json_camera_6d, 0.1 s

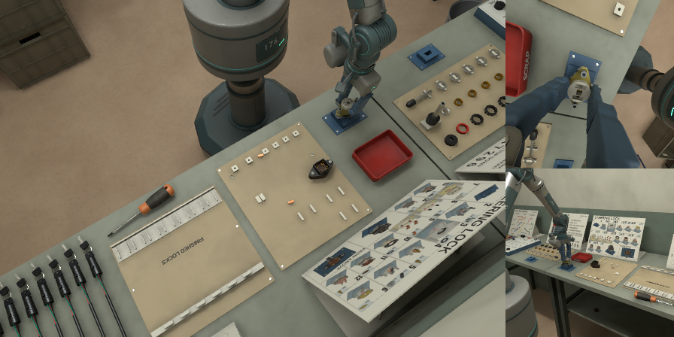R 250 -192 1068, -2 37 93, -56 -77 30, 35. Camera 964, -5 -43 -90
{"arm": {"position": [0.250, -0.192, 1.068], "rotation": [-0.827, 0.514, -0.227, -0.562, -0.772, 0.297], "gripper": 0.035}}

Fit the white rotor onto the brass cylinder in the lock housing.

{"arm": {"position": [0.251, -0.191, 1.070], "rotation": [-0.827, 0.514, -0.227, -0.562, -0.773, 0.296], "gripper": 0.029}}
